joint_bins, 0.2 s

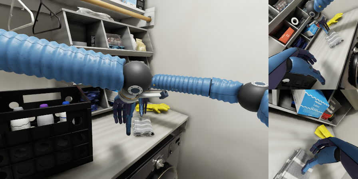R joints 103 8 -98 69 -98 78 -116, 848 125 68, -22 0 -97, 97 -4 -22, 59, tips 15 5 143, 23 78 142, 6 78 142, -11 79 137. L joints 139 52 -113 140 80 -90 105, 489 204 173, 8 3 -100, -93 -37 -9, 58, tips 15 -5 144, 23 -77 142, 6 -78 142, -11 -78 137. Torso joints 460. Camera 26 175 432, 97 1 -24, 2 -100 5

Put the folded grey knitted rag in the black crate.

127 128 129 126 128 126 120 129 128 128 128 128 128 128 128 128 128 128 128 128 128 128 128 128 128 128 128 127 128 128 128 128 128 128 128 128 128 128 128 128 128
